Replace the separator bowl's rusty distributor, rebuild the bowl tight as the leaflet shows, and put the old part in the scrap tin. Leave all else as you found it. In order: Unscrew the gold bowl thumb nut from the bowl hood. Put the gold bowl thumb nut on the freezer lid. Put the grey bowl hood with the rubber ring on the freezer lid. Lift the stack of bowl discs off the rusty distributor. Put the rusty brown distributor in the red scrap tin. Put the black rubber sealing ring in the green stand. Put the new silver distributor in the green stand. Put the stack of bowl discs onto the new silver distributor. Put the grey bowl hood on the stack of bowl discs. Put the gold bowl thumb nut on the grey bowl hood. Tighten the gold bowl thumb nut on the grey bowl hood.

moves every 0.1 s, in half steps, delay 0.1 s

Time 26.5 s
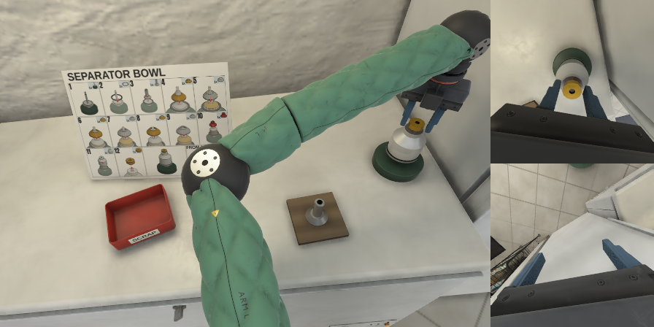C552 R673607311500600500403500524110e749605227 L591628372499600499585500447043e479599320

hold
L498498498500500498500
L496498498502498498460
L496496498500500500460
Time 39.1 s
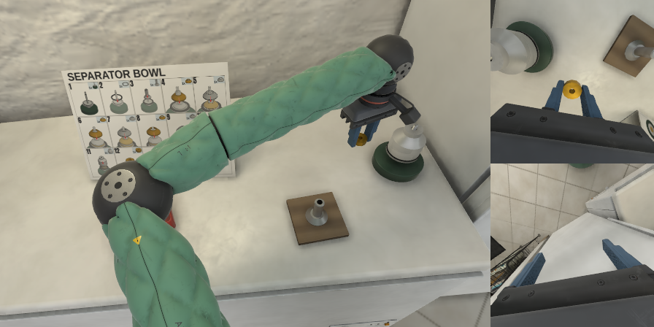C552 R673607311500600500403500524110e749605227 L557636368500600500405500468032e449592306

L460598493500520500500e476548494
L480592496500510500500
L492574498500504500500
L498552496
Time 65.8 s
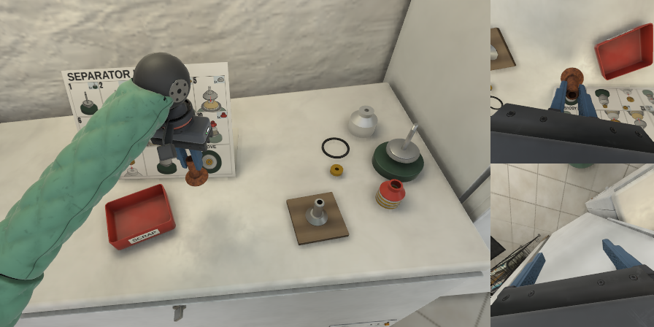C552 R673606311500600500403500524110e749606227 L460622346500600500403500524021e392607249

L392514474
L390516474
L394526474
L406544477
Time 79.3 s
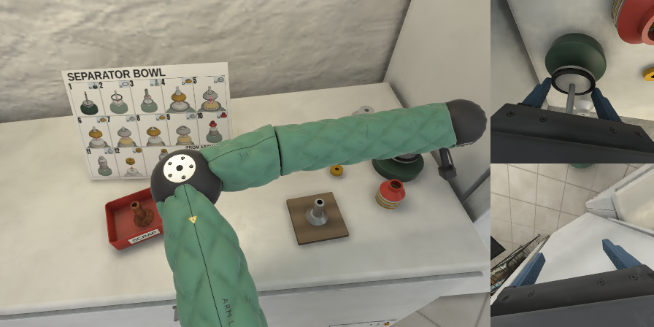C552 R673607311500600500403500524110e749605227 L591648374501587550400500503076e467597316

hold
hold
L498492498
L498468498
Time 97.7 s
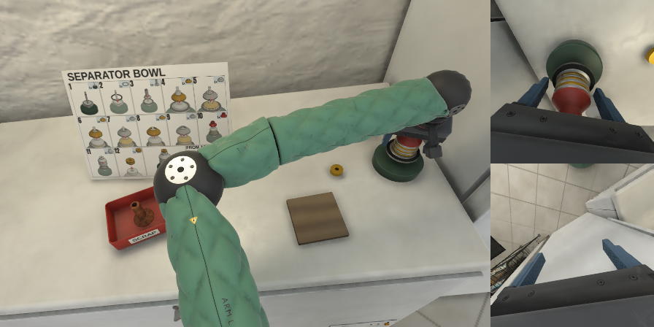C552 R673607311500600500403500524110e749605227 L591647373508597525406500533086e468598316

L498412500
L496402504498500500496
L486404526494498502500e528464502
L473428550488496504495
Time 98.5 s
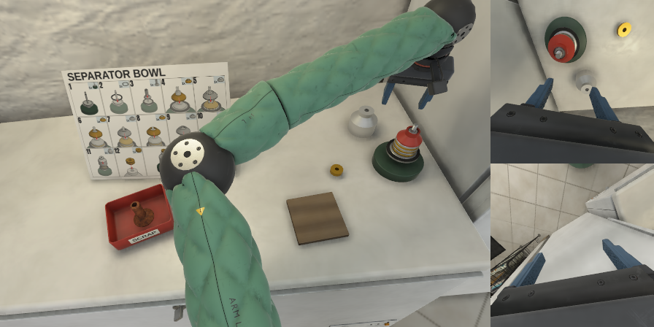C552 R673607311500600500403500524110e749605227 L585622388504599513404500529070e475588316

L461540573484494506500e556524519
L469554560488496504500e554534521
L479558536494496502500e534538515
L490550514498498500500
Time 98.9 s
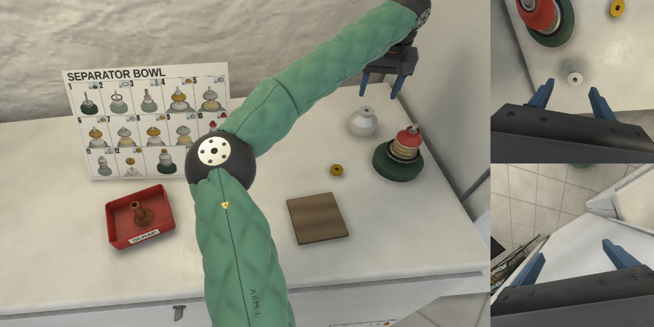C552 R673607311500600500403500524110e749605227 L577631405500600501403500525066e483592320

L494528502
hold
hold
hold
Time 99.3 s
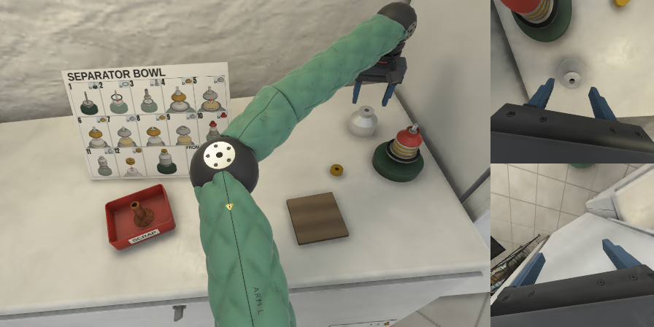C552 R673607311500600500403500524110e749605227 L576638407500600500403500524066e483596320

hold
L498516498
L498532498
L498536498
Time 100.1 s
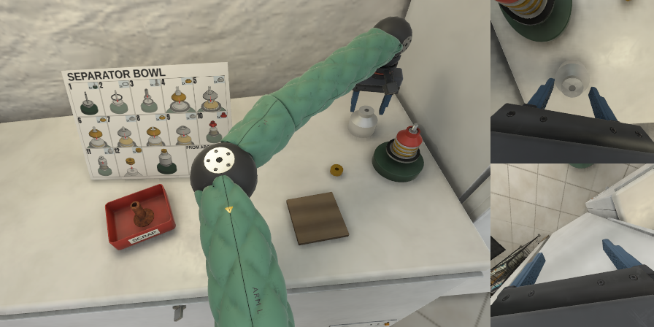C552 R673607311500600500403500524110e749605227 L576647407500600500403500524066e482600321

hold
L498496500500500500460
L498498500500500500460
L498498498500500500460
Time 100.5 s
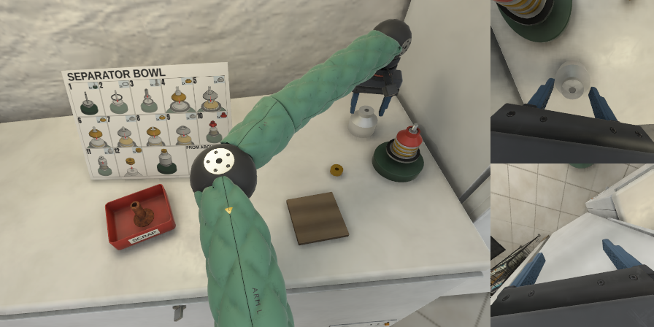C552 R673607311500600500403500524110e749605227 L576647407500600500403500524066e482600321

L498498496500500500460
L498496498500500500460
hold
L498492498
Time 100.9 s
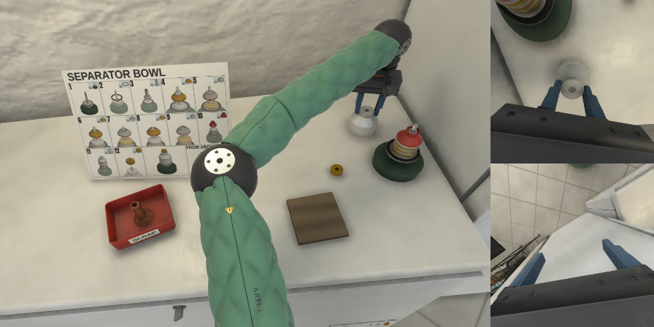C552 R673607311500600500403500524110e749605227 L576647407500600500403500524041e482600321

L498474498e520490502
L498452498
L498440498
L498446496
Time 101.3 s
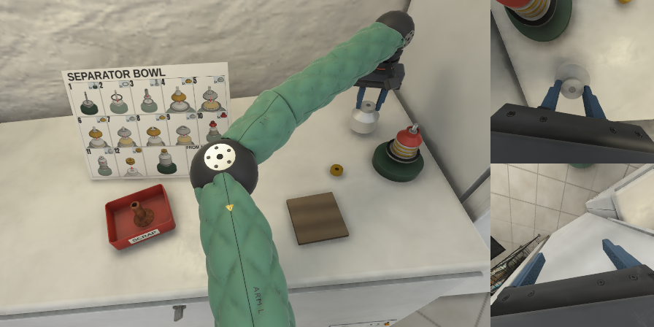C552 R673607311500600500403500524110e749605227 L576641407500600500403500524041e483597320

L498466498
hold
hold
hold
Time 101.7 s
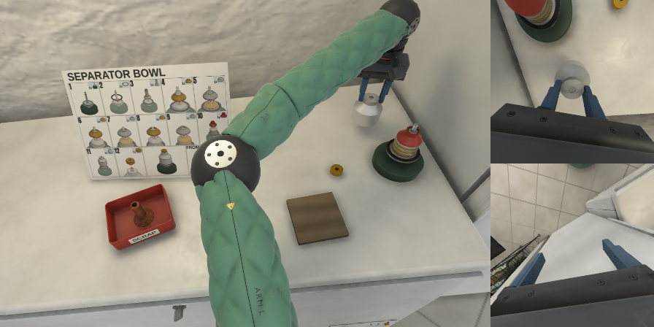C552 R673607311500600500403500524110e749605227 L576636407500600500403500524041e484595320

hold
hold
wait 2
L496466496
L498434494
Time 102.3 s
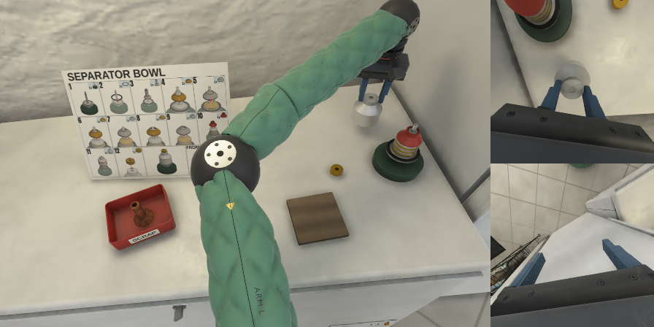C552 R673607311500600500403500524110e749605227 L576636407500600500403500524041e484595320

L506406480e528460498
L515400460
L523404440
L531420424
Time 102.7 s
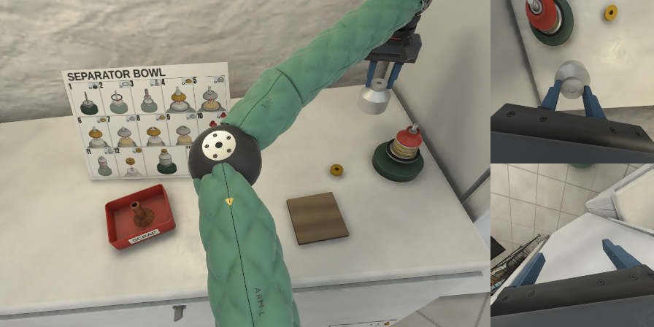C552 R673607311500600500403500524110e749605227 L577619403500600500403500524041e484586319

L535434415e508474494
L535444411e506474494
L537456409e506482496
L533476416e508494500
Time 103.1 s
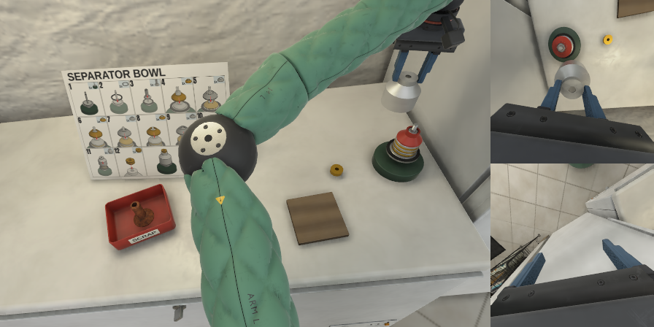C552 R673607311500600500403500524110e749605227 L585605386500600500403500524041e482579316

L523522440e504518506
L513564464e498538510
L504590486e498550514
L498592494e500550514
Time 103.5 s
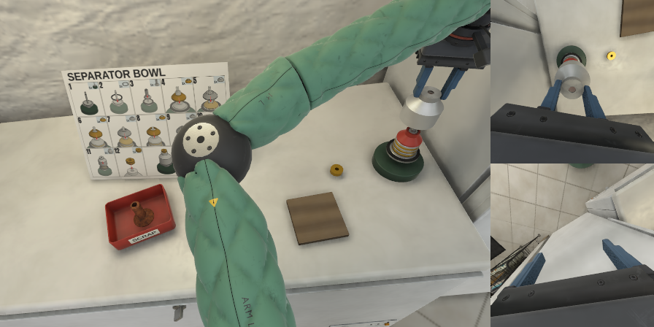C552 R673607311500600500403500524110e749605227 L591608373500600500403500524041e480580316

L496574498e502544512
L498556496e506536510
L500542496
L498534496
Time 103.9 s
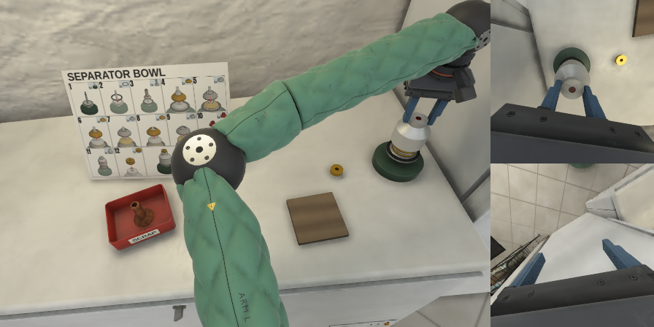C552 R673607311500600500403500524110e749605227 L591625373500600500403500524041e478588317

L496524500
L496516500
L498510498
L498500498
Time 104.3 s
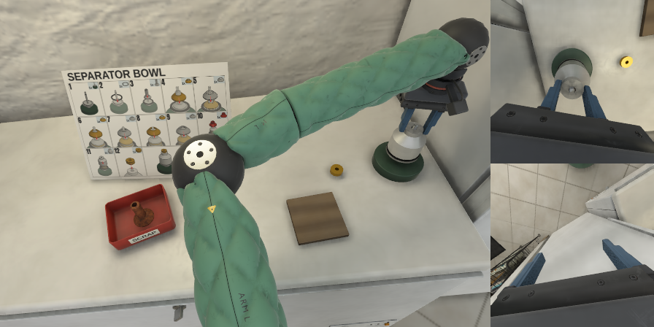C552 R673607311500600500403500524110e749605227 L591632372500600500403500524041e477591318

hold
hold
L498500498500500500519
hold
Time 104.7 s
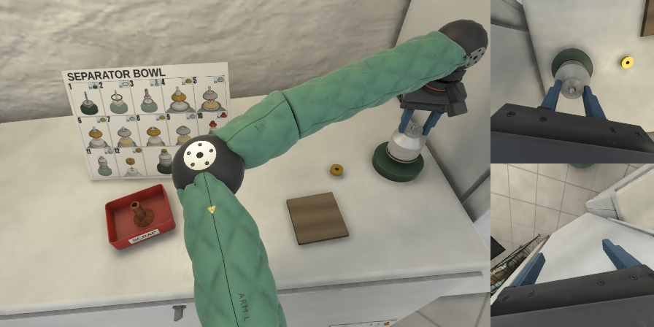C552 R673607311500600500403500524110e749605227 L591632372500600500403500524041e477591318

hold
hold
L496480498
L494452498
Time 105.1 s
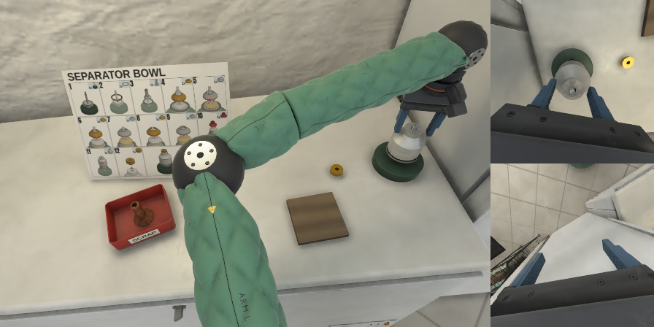C552 R673607311500600500403500524110e749605227 L591631372500600500403500524060e477591318

L482432496500492500500e506474496
L460428493500482500500e488470490
L438448491500472500503e466482485
L424482489500464500500
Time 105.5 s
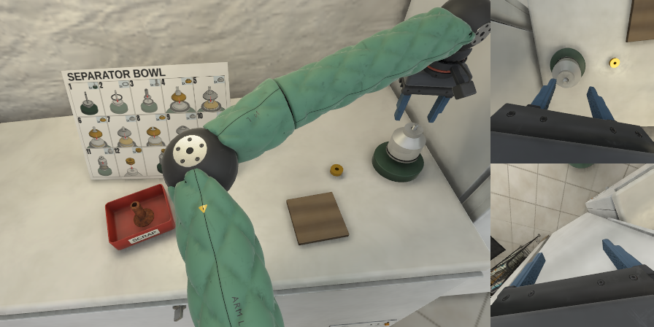C552 R673607311500600500403500524110e749605227 L584619372500600500401500512060e472585315

L420512489500462500500
L420526489500462500495
L420530489500462500500
L418532487500462500500e438520475
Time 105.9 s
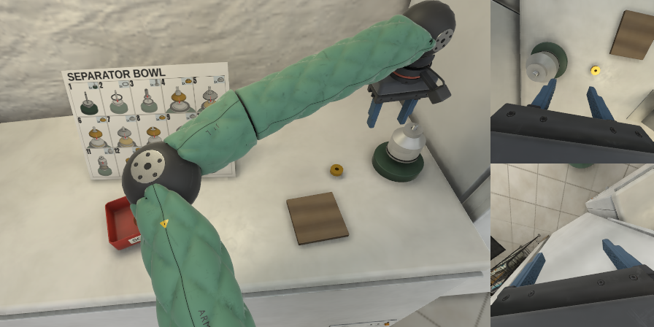C552 R673607311500600500403500524110e749605227 L567623370500600500401500484058e457588310

L420542487500462500500
L426556489500464500500
L440580491500472500500
L464592493500484500500e478544496
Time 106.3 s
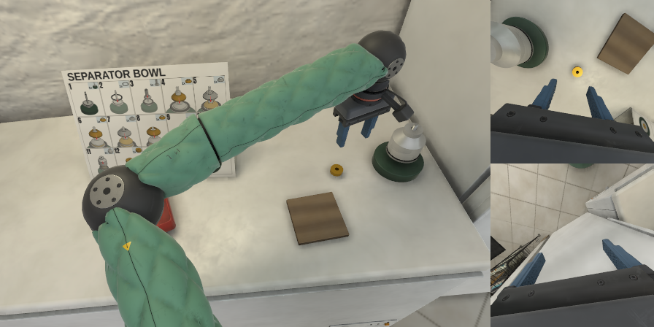C552 R673606311500600500403500524110e749605227 L553634368500600500408500461058e445592304

L480592496500490500503e488538500
L494574496
L500542498500500500495
L500518496
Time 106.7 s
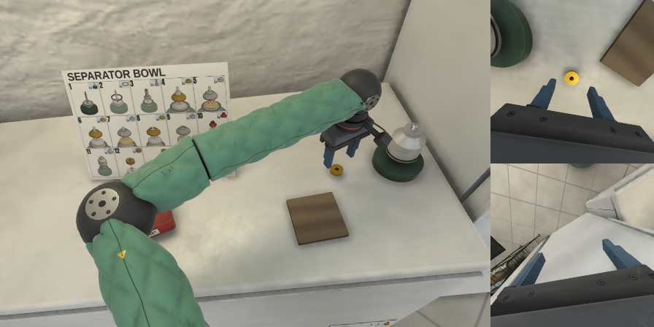C552 R673607311500600500403500524110e749605227 L549652367500600500410500456061e440600303

hold
L500496498
hold
hold
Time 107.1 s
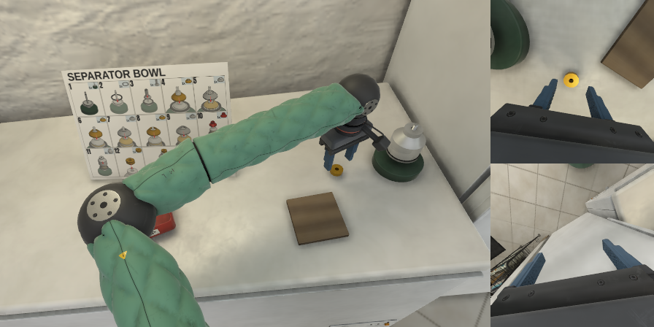C552 R673607311500600500403500524110e749605227 L549653367500600500410500456056e440601303

hold
hold
hold
L502496498
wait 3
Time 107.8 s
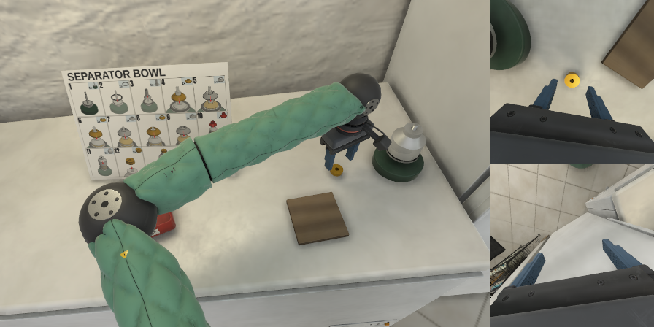C552 R673607311500600500403500524110e749605227 L550653367500600500410500456056e440600303

L500504498500508500500
L500510498500518500500
L500514498500528500500
L498518498500530500500
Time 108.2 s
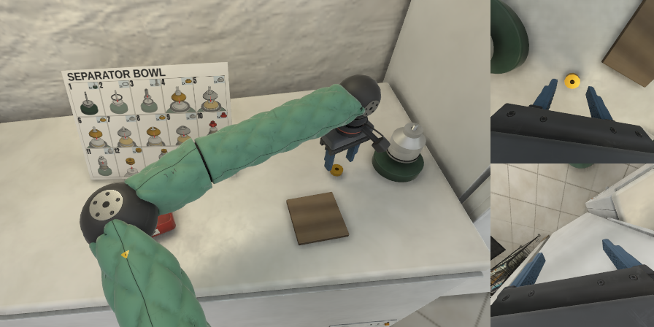C552 R673607311500600500403500524110e749605227 L550654367500600500407500464056e440602303

L498528498500524500500
L500532498500516500500
L500528498e510514508
L500518498e512506508
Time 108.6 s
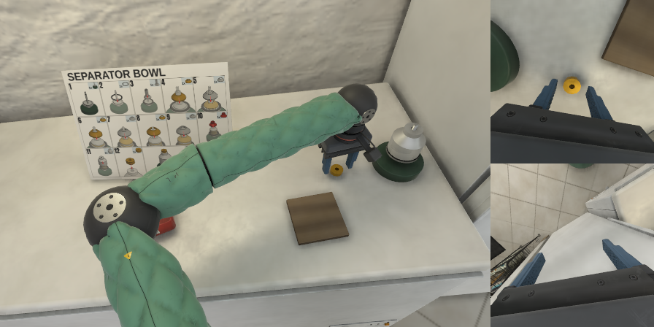C552 R673607311500600500403500524110e749605227 L550660367500600500402500479056e440605303

hold
hold
L500496498
L500498498500500500460
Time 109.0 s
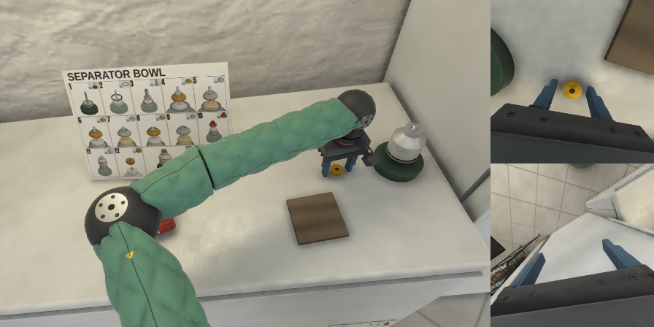C552 R673607311500600500403500524110e749605227 L550663367500600500402500479056e440605303

L498498498500500500460
L498496498500500500460
L500496498500500500461
hold
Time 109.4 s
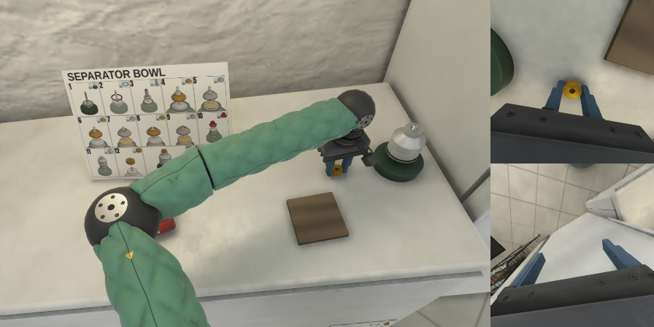C552 R673607311500600500403500524110e749605227 L550663367500600499402500479032e440605303

hold
L500486498
L498466498
L500452498
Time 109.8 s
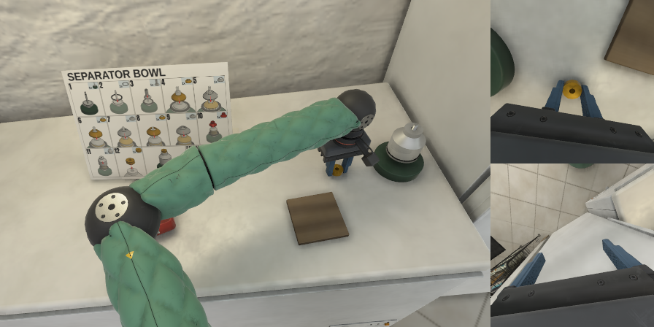C552 R673607311500600500403500524110e749605227 L550662367500600499402499479032e440605303

L500448498
L500462496
L500480498
hold
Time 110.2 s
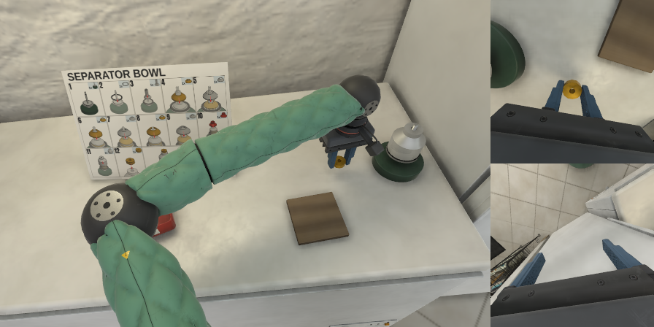C552 R673607311500600500403500524110e749605227 L550653367500600499402500479032e440602303

hold
L498496498
hold
hold
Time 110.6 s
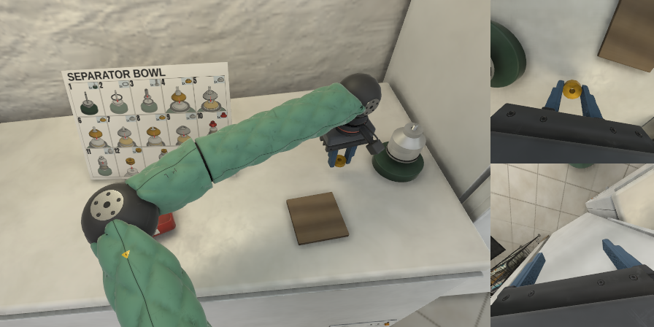C552 R673607311500600500403500524110e749605227 L550653367500600499402499479032e440601303

hold
L498496498
hold
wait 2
L504470498500496500500
